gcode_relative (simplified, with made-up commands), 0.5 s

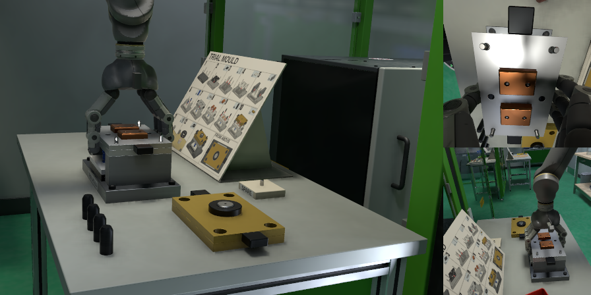R 500 -159 90, 0 0 -100, 99 -17 0, 118, tips 0 -73 176, 30 68 178, 0 68 178, -30 68 178. Camera 41 -1190 340, 55 81 -22, 83 -55 5

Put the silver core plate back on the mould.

G91 G1 X0.0 Y0.8 Z-7.2 A0.0 B0.0 C0.0 S148.4
M100 (thumb) 0.0 -50.5 0.8
M100 (index) 0.0 73.7 -16.7
M100 (middle) 0.0 40.9 1.1
M100 (ring) 0.0 72.0 -15.3
